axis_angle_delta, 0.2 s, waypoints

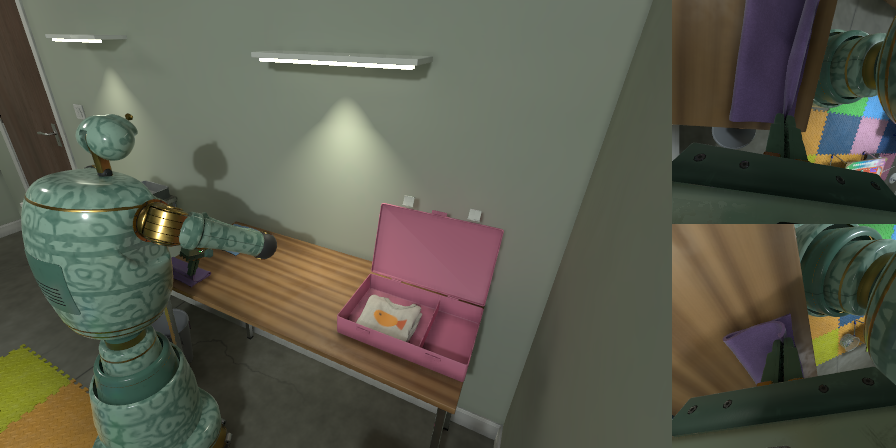R 282 -31 47, -26 22 -94, -96 4 27, 3. L 289 152 52, -26 -22 -94, -97 4 25, 3. Base. Camera -485 -1071 877, 78 42 -47, 48 -88 1

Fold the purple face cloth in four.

right position: -0.8 0.0 -1.8; rotation: -0.06 1.00 0.03 0.4; gripper: 0.0
left position: -0.8 0.0 -1.8; rotation: -0.02 1.00 -0.07 0.5; gripper: 0.0
base: 0.0 0.0 0.0
